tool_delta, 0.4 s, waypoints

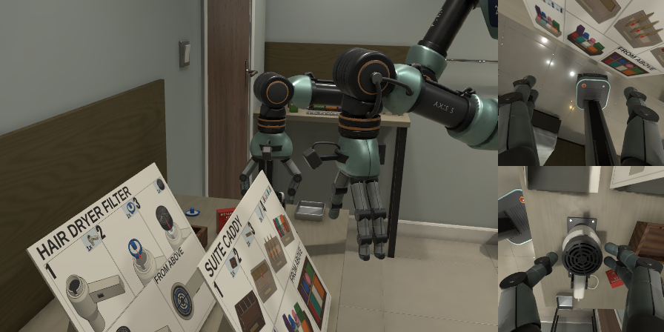R 52 409 1127, 0 100 0, -99 0 11, 69, tips 0 -44 145, 12 43 147, -12 43 147. L 162 329 767, 0 100 0, -22 0 98, 126, tips 0 75 145, 12 -74 147, -12 -74 147. Base. Camera 581, 0 29 96, 100 -2 0

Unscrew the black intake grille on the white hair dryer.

R501500500499500599501t500500500i500500500m500501500 L500500500 B500500500
